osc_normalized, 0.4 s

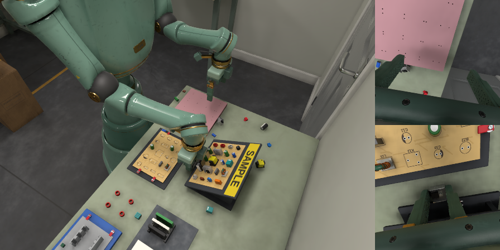R 448 -165 815, 0 0 -100, -4 100 0, 28. L 389 134 897, 0 0 -100, 0 100 0, 110. Base. Camera 650 -555 1585, -30 54 -79, 86 51 1

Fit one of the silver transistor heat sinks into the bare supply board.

[-0.007, 0.002, 0.172, 0.000, 0.000, 0.000, 0.53, 0.000, 0.000, 0.000, 0.000, 0.000, 0.000, -1.00, 0.000, 0.000, 0.000]
